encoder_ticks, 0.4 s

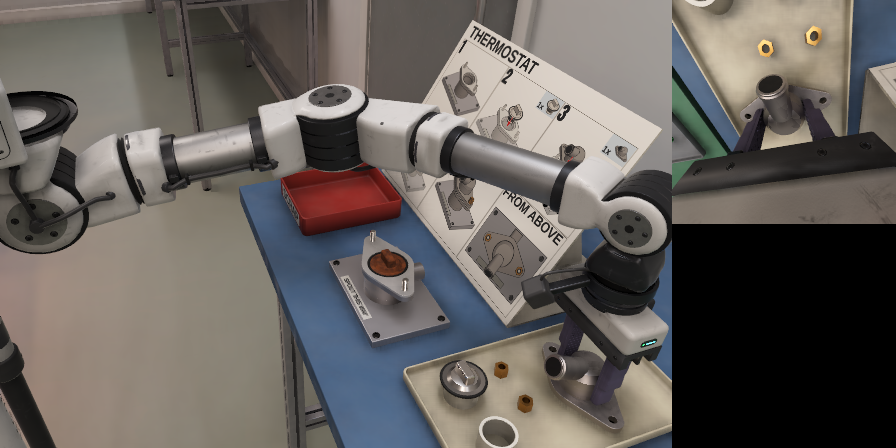R joints 12 98 91 62 82 93 118, 713 -446 31, 0 0 -100, 21 98 0, 52. Torso joints 559. Camera 231 -688 568, 42 69 -58, 86 -52 0
2189,3167,3083,2749,2984,3108,3392,52,559

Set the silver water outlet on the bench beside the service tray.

2189,3164,3085,2749,2986,3106,3392,42,559
